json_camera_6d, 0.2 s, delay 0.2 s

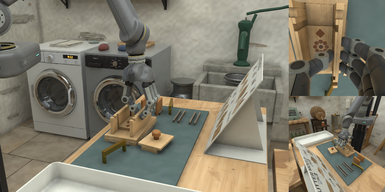R -12 54 1106, 8 96 26, 93 2 -36, 6, tips 0 -16 176, 30 14 178, 0 13 178, -30 14 178. Base. Camera 502, -1 -95 -32
{"arm": {"position": [-0.012, 0.054, 1.106], "rotation": [0.347, -0.275, 0.897, 0.934, 0.022, -0.355], "gripper": 0.006, "thumb": [0.000, -0.016, 0.176], "index": [0.030, 0.014, 0.178], "middle": [0.000, 0.013, 0.178], "ring": [-0.030, 0.014, 0.178]}, "base": [0.000, 0.000, 0.000]}

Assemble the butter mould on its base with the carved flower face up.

{"arm": {"position": [-0.012, 0.054, 1.106], "rotation": [0.348, -0.276, 0.896, 0.934, 0.022, -0.356], "gripper": 0.019, "thumb": [0.000, -0.025, 0.176], "index": [0.030, 0.022, 0.178], "middle": [0.000, 0.022, 0.178], "ring": [-0.030, 0.022, 0.178]}, "base": [0.000, 0.000, 0.000]}
